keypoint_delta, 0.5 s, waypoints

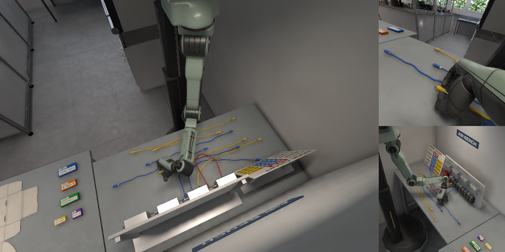R -188 1109 287, -32 91 -26, -54 5 84, 5, tips 22 39 129, 24 74 130, 8 52 90, -13 48 79. Base. Camera 1968, -1 87 48, 100 1 0

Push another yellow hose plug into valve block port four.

R500501499498502505503501497t500505500i501494501m500500500r500500500 B500500500
